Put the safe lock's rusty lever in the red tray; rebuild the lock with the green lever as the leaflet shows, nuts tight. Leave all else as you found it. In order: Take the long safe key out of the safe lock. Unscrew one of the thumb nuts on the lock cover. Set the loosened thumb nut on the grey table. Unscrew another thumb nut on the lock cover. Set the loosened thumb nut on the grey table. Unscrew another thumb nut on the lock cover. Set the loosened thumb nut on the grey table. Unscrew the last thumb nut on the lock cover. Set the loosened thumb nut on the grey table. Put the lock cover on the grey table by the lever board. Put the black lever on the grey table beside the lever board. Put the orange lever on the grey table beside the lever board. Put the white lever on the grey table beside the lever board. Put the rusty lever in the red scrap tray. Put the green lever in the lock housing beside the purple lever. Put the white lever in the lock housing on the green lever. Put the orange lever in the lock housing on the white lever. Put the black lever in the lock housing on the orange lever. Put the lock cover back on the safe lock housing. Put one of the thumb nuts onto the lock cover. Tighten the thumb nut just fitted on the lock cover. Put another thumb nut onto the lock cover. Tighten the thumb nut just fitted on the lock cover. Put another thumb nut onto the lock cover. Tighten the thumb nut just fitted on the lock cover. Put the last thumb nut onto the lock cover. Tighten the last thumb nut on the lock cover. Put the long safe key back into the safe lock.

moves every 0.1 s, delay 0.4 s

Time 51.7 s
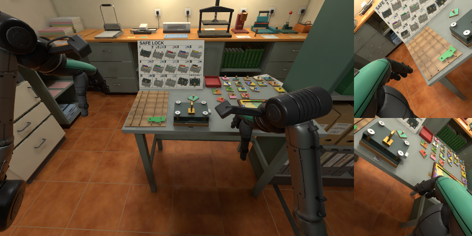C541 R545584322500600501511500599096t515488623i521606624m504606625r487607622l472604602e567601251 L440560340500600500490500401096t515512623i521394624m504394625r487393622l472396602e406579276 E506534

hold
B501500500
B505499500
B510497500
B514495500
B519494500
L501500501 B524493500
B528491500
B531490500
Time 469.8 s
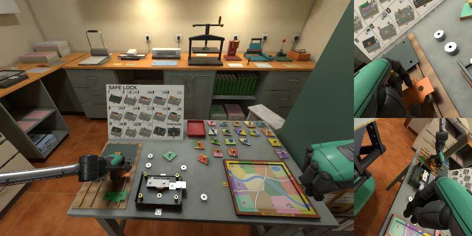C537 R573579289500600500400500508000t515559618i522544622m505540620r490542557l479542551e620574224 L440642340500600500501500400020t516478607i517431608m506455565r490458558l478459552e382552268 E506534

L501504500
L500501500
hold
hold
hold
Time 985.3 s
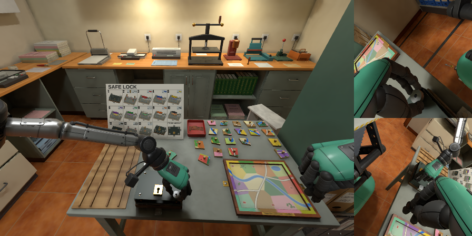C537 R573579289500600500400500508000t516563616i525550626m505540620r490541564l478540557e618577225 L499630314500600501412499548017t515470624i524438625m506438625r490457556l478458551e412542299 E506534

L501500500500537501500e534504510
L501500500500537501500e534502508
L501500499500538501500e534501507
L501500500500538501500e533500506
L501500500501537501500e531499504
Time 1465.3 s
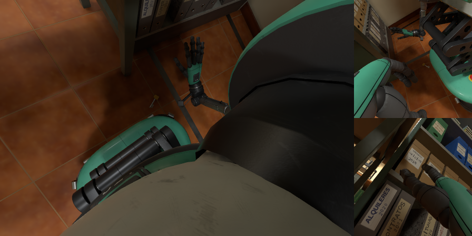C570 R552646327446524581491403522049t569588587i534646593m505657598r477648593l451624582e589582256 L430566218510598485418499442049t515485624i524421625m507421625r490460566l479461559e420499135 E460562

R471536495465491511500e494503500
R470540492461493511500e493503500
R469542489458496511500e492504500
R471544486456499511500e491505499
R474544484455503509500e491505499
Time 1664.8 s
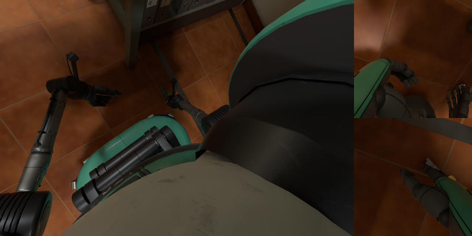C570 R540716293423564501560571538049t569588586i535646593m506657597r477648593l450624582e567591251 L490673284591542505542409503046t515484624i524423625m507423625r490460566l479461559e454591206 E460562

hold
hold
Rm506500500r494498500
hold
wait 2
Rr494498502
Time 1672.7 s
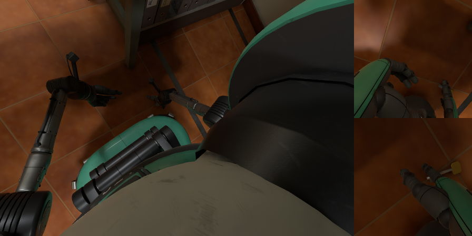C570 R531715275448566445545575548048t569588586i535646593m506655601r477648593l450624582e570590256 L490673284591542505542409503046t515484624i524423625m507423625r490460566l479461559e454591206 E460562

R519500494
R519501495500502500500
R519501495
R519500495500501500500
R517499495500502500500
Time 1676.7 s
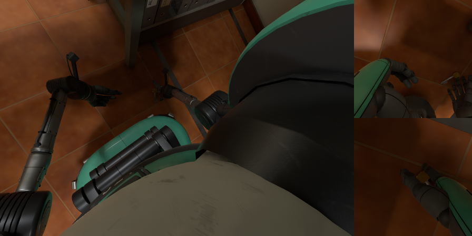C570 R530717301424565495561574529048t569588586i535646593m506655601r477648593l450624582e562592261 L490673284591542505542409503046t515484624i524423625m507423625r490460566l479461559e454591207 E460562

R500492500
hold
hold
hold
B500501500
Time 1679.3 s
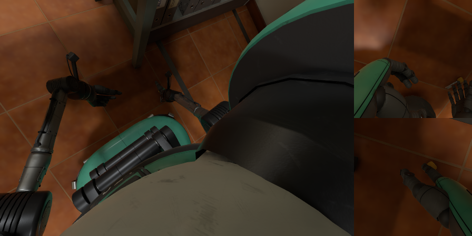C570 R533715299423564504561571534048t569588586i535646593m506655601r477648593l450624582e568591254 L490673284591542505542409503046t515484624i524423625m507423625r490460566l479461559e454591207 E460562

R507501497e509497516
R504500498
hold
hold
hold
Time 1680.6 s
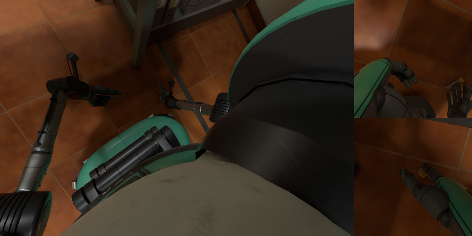C570 R536716297424563513562568539048t569588586i535646593m506655601r477648593l450624582e572590261 L490673284591542505542409503046t515484624i524423625m507423625r490460566l479461559e454591207 E460562

R499500507498509500500e493502492
R501500506498508500500e500500506
R501500507500506499500
R500501503
R499502499
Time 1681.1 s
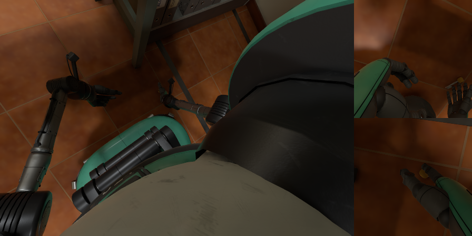C570 R535716299425563519565569532048t569588586i535646593m506655601r477648593l450624582e570590258 L490673285591542505542409503046t515484624i524423625m507423625r490460566l479461559e454591207 E460562

R500502498501500500500
R501502499
R500503499
R500503501
R500502501499500501500e496501504
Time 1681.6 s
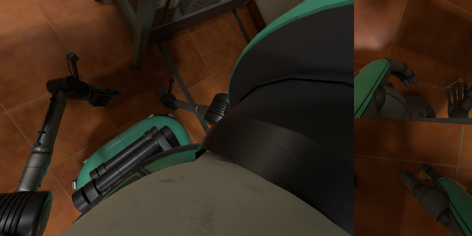C570 R535717301427564523568568529048t569588586i535646593m506655601r477648593l450624582e568591259 L490673284591542505542409503046t515484624i524423625m507423625r490460566l479461559e454591207 E460562

R501502502498500501500m500503496
R500501502497500501500
Rm500503495
Rm501501497
hold
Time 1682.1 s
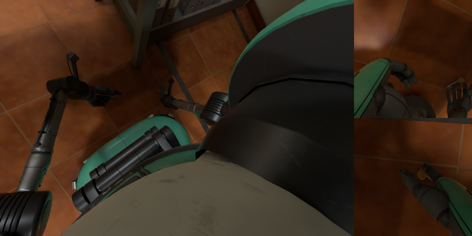C570 R536719301427564522568568528048t569588586i535646593m505655600r478648593l450624582e565591261 L490673285591542505542409503046t515484624i524423625m507423625r490460566l479461559e454591207 E460562

hold
Rm501502496r498499500
Rm501502496 L500500500
R499499500m502502494
R498498500m502503493e498501491
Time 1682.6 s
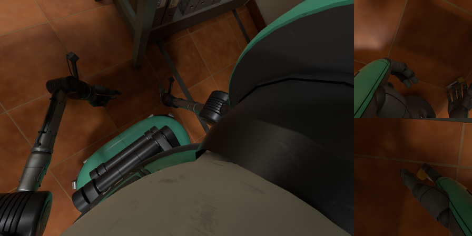C570 R536719301426564521568569527048t569588586i535646593m505656599r478648593l450624582e565591261 L490673284591542505542409503046t515484624i524423625m507423625r490460566l479461559e454591207 E460562

R494495501500500501500m502502494e494502482
R498494500m500501499r500501500e490502475
R503494499m499498505e490501475
R506495498500500499500m499497506e494500481
Rm500498504
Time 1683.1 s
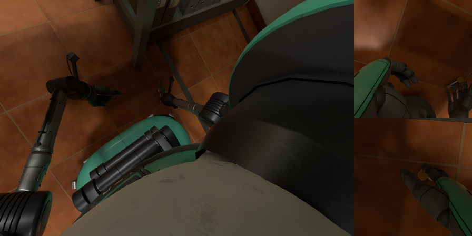C570 R534718302426564521567569527050t569588586i535646593m507659592r476647593l450624582e564592258 L490674284591542505542409503046t515484624i524423625m507423625r490460566l479461559e454591207 E460562

R501498500
R500499500
hold
hold
R499500499500499500500
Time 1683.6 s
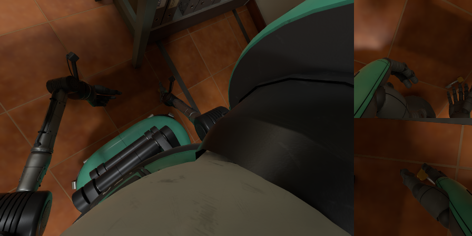C570 R536716301426564521567569527049t569588586i535646593m506657597r476648593l450624582e562592250 L490673284591542505542409503046t515484624i524423625m507423625r490460566l479461559e454591207 E460562

R497500498500497500500
R497500497501495500500
R497500497501495500500
R498502497500497500500
R498503499
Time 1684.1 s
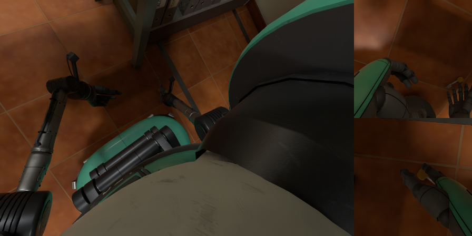C570 R535716301426564519567569528049t569588586i535646593m506657597r476648593l450624582e562592250 L490673284591542505542409503046t515484624i524423625m507423625r490460566l479461559e454591207 E460562

R496502501501500501500e507499516
R498502500501500500500e511498520
R503503498e510498520
R503503499499500500500e505499516
R501502501m499500500e500500510
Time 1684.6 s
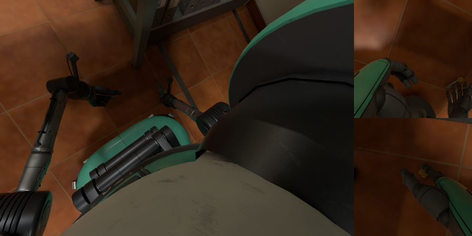C570 R533717300424563517565569532049t569588586i535646593m506657597r476648593l450624582e564592255 L490674284591542505542409503046t515484624i524423625m507423625r490460566l479461559e454591207 E460562

R500502502498500500500
R496500502497500501500m499500500
R497499501497500501500m501500500e497501493
R499499500e498501492
Re501500495
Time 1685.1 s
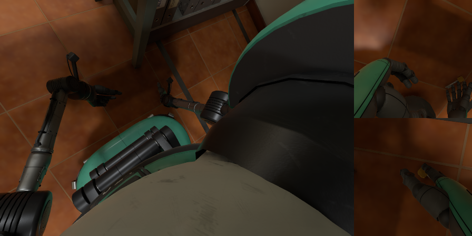C570 R535719300426565516566568531049t569588586i535646593m504657597r478648593l450624582e565591262 L490674284591542505542409503046t515484624i524423625m507423625r490460566l479461559e454591207 E460562

Rm501499501r498499501
Rr497499500
R500502500499500500500
Rm502495507r497495505
Rm505491515r501491513
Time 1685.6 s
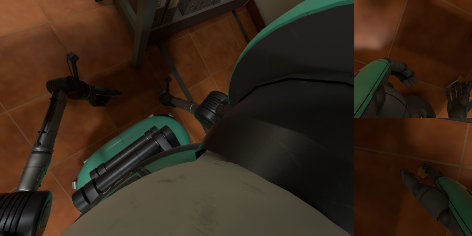C570 R534721301429569515570565530048t569588586i535646593m508656599r481648594l450624582e559593263 L490674285591542505542409503046t515484624i524423625m507423625r490460566l479461559e454591208 E460562

Rm505490515r501491513
Rm506490514r501491513
Rm506490514r501491513
Rm507489515r501490514 L500500500t515492501i501489500m500496501r500500501
Rm508487517r503488516 Lt540473494i502467495m500480503r500501515l500501506
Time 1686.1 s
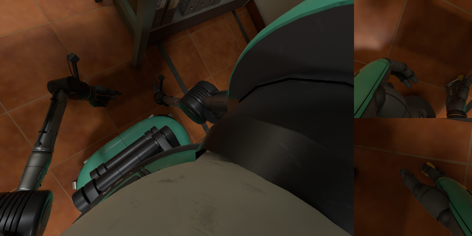C570 R529722304432571517572562530051t569588586i535646593m502661592r476651587l450624582e551593268 L490674285591542505542409503046t515484624i524423625m507423625r490460566l479461559e454591208 E460562

Rm509486518r503487517 Lt551452478i502446482m499456498r497475547l497494528
Rm509485518r504486517 Lt536438462i501453477m498441484r493424547l487459544
Rm510485518r503486516 Lt501436455i500473482m498453480r493402517l476426524
Rm509485517r502486516 Lt484457470i500490491r496422482l484429499
Rm509484517 Lt488484489i501493493m499488490r500474486l497458483
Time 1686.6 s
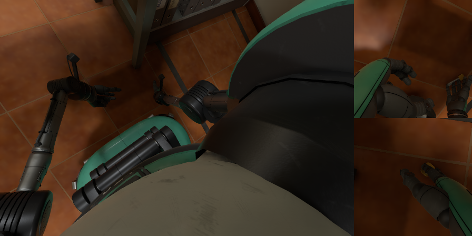C570 R529722305432571518572562530050t569588586i535646593m502660593r475651589l450624582e550592268 L490674285591542505542409503050t555459618i526388620m507400628r490460588l482461570e454591207 E460562

Rm509484517r502485517 Lt495497500i500503502m500497497r500494494l501489492
Rr501485516 Lt502502502i498527512m500517509r501509506l502498498
Lt502503503i497549510m500545513r502530511l504515507
Rr500485516 Lt505506504i498545500m500553503r503547506l507535508
Rr500485516 Lt504504503i499531492m500541494r503546496l506540500
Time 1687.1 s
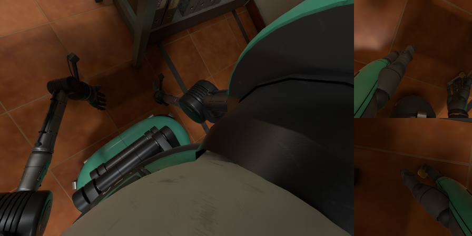C570 R528722305432571518572562530049t569588586i535646593m506657597r478649592l450624582e550592268 L490674285591542505542409503028t559398575i527360600m504350606r483362604l459382590e454591207 E460562

Lt503503501m500521493r501527493l504530493
Rr498486514 Ll502515493
Rm505489511r497487513 Lt501501500m500503499r500504498l501506498
Rm504490510r496487513
Rr495487512 Ll500501500
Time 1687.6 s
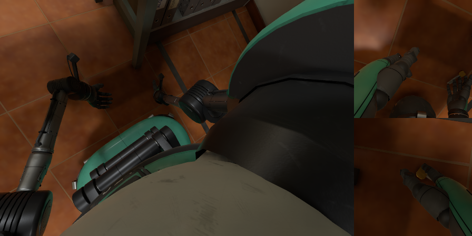C570 R528722305432571518572562531047t569588586i535646593m508655601r480647595l450624582e550592268 L490674285591542505542409503000t564403579i523419605m505413612r487418608l467425594e454591207 E460562

Rm504491509r495487513
Rr496487513
Rm505491509
Rm505492509r495488512
Rm504493508
Rm504494507r494489511
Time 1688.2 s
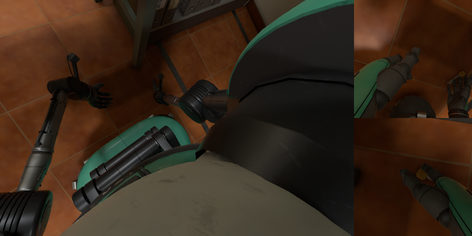C570 R528722305432571518572562531048t569588586i535646593m506655600r479647594l450624582e550592268 L490674285591542505542409503000t565404579i523420605m505416611r487421606l468431591e454591207 E460562

Rm503494506
Rm503495505r493490510
Rm503496504
Rm503497503r492491509
Rm502498502r492491508
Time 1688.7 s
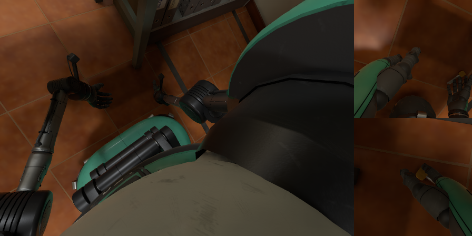C570 R529722305432571517572562532047t569588586i535646593m507654602r479646596l450624582e550592268 L490674285591542505542409503000t565404579i523420605m505416611r487421606l468431591e454591207 E460562

R520499483m501499501r490492506e531502477
R508496493498501505500m499502498r489495503e526502478
R493492507499503506500m498505494r488498500e517502482
R488489512m497507492r484499497e519501482
R490486513500504507500m496506493r482501495e527501479
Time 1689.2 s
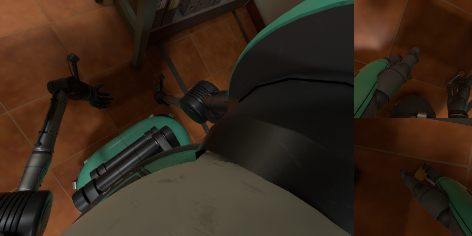C570 R530722304432572517573561533045t569588586i535646593m511650605r483642601l450624582e551593267 L490674285591542505542409503000t565404579i523420605m505416611r487421606l468431591e454591208 E460562

R496481515501507507500m495503496r481500495
R504479513502506508500m495501498r488503491
R492489495m497500500r504507492
Rm499500501r508506495
R498499500r509505496
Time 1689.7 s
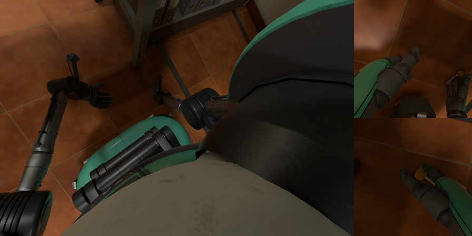C570 R529720304432572515572562532049t569588586i535646593m509657598r471640601l450624582e558593258 L490674284591542505542409503000t565404579i523420605m505416611r487421606l468431591e454591207 E460562

Rr506503497
R500500500500500501500
Rt503494504i498497504m500498502
Rt505468521i494486516m500490511r502496505l501499502
Rt486435536i490475523m499477520r505486514l506495507
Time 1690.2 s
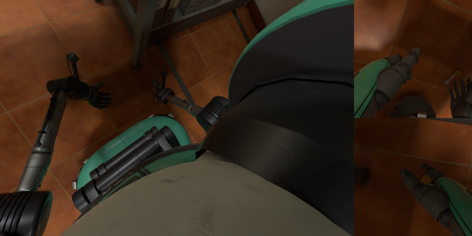C570 R528715306428567517568566531049t569588586i535646593m505658597r475647594l450624582e564592257 L490674285591542505542409503000t565404579i523420605m505416611r487421606l468431591e454591207 E460562

Rt457417532i489467524m499465521r507477520l512490513
Rt446437517i493477514m499464516r508466521l517485516
Rt461460501i497484508l513489511
Rt482482497i499493503m500486503r503484506l508494505
Rt492492498l504495504
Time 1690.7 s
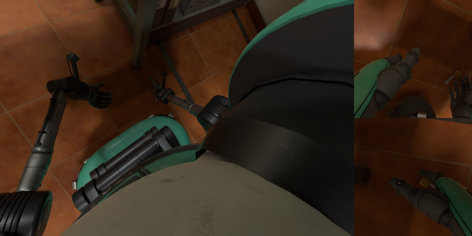C570 R528715306427566517568567531077t566542616i526627613m505640614r481638604l454621587e564592258 L490674285591542505542409503000t565404579i523420605m505416611r487421606l468431591e454591207 E460562

Rm500497500
R500500498499504501500
R500500497497509501500
R501501497496512501500
R501501497496513502500
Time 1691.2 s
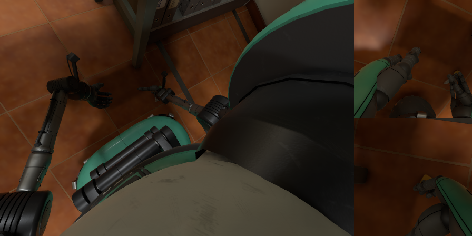C570 R528715306427566517568567531096t516488623i521606624m504607626r488607621l471606601e564592258 L490674285591542505542409503000t565404579i523420605m505416611r487421606l468431591e454591207 E460562

R502502496495514502500
R502502496495515502500
R502502497495516502500
R503502497494517502500
R503502498494517503500
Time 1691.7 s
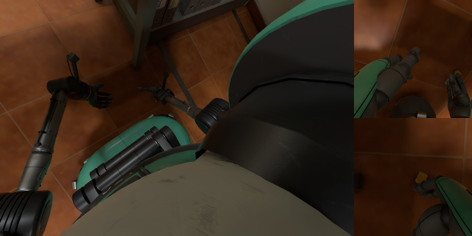C570 R528716305429566526570570515096t515488623i521606624m504607625r488607621l471604602e562592255 L490674285591542505542409503000t565404579i523420605m505416611r487421606l468431591e454591207 E460562

R503502497494517503500
R504502496494518502500
R504502496494518502500
R505503496495517502500
R506503497495517502500e498500502
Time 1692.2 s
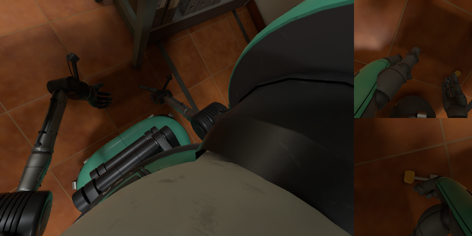C570 R530717304436566539567573486096t515488623i521606624m504607625r488607621l471604602e558592253 L490674285591542505542409503000t565404579i523420605m505416611r487421606l468431591e454591207 E460562

R506502497494516502500e499500502
R506502498495516503500e498500502
R505503497495515503500e498501502
R506503497495514502500e500501502
R506502497495513501500e500500502
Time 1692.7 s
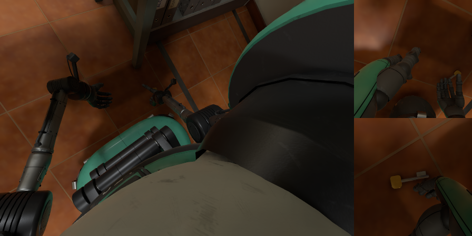C570 R533719303448569551555572459096t515488623i521606624m504607625r488607621l471604602e556593252 L490674285591542505542409503000t565404579i523420605m505416611r487421606l468431591e454591207 E460562

R505502497496512501500e498500503
R503504498498508501500e496500507
R501506499499503501500
R500506501
R501505500
